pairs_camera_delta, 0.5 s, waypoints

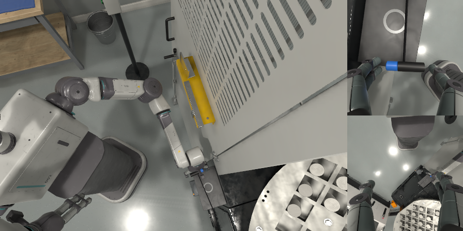R -274 283 556, 1 30 96, 49 -84 25, 126, tips 0 -75 146, 12 74 147, -12 74 147. L 131 323 1234, 12 55 83, -92 37 -12, 101, tips 0 59 145, 12 -58 147, -12 -58 146. Camera 1270, -1 -30 -96

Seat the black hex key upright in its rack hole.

R: position x=+0 y=+0 z=+0 | L: position x=+1 y=+0 z=+1 grip=-15 thumb thumb_x=+0 thumb_y=-10 thumb_z=+0 index index_x=+0 index_y=+9 index_z=+0 middle middle_x=+0 middle_y=+9 middle_z=+0
